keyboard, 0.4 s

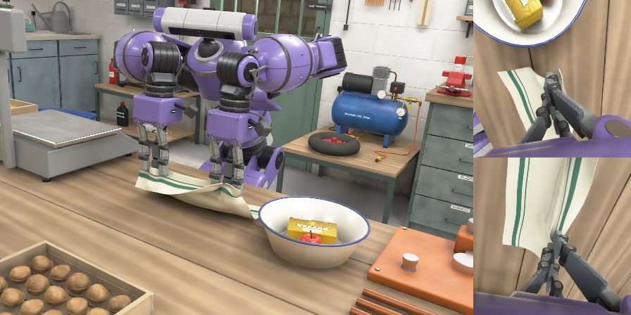R -165 367 1009, -3 100 -6, -46 -7 -89, 0. L 5 369 922, -3 100 -6, -46 -7 -89, 0. Camera 1264, 2 31 95, 100 -7 0

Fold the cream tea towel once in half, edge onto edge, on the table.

R> a10 r79 w13 k3 q1 j1 L> a10 r80 w14 k3 j2
